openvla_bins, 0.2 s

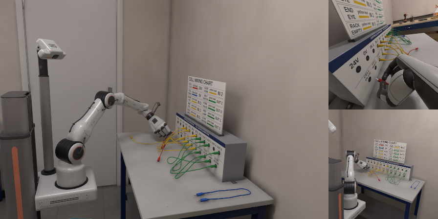R 55 186 1750, 64 69 33, 26 21 -94, 0, tips 26 53 154, 26 78 156, 9 65 88, -14 62 78, -32 60 71. Base. Camera 573, 4 -98 -20

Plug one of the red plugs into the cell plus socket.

128 128 128 128 128 128 0 128 128 128 128 128 128 128 128 128 128 128 128 128 128 128 128 128 128
